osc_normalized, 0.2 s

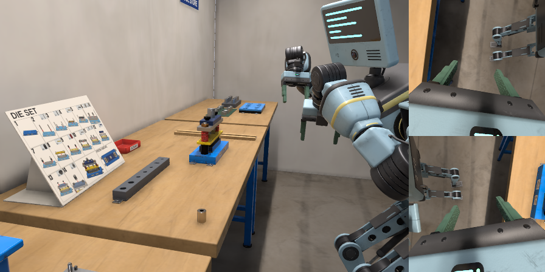R 366 -219 244, 0 44 -90, 99 11 5, 84. L 380 204 183, -8 -43 -90, -97 26 -3, 84. Base. Camera 684 1224 420, 4 -97 -23, -100 -5 2

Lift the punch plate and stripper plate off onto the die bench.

[0.035, -0.115, -0.001, 0.041, 0.052, -0.199, -0.53, 0.078, -0.237, 0.145, -0.024, 0.027, 0.096, -0.53, 0.000, 0.000, 0.000]
